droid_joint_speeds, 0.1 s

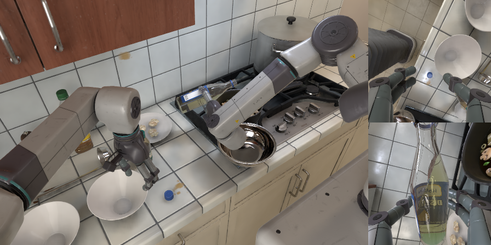R joints 120 16 -134 106 -161 87 113, 675 -157 1108, 96 -26 -4, -11 -26 -96, 57, tips 0 -36 145, 12 38 147, -12 38 147. L joints 133 54 -121 108 -68 86 70, 448 222 1145, -1 0 -100, 92 39 0, 51, tips 0 34 145, 12 -33 147, -12 -33 147. Torso joints 305. Camera -12 345 1724, 65 -38 -66, -54 -84 -5

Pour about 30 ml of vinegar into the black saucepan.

[0.12, -0.18, -0.03, 0.09, 0.13, -0.02, -0.47, 0.67, 0.000, 0.000, 0.000, 0.000, 0.000, 0.000, 0.000, 0.000, 0.000, 0.00, 0.00, 0.00, 0.01, 0.00, 0.00, 0.00, 0.60, 0.000, 0.000, 0.000, 0.000, 0.000, 0.000, 0.000, 0.000, 0.000, 0.000]
